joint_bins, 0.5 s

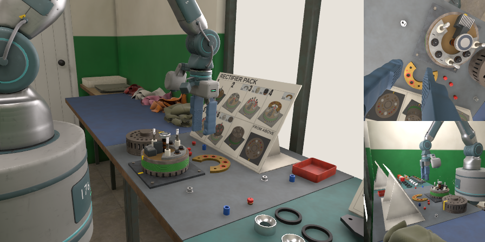R joints -23 31 116 4 33 -9, 466 194 143, -3 3 -100, -47 88 4, 43. Torso joints 255. Camera 328 -632 399, 10 96 -27, 99 -11 0

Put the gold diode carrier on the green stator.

132 172 83 134 133 60 122 128
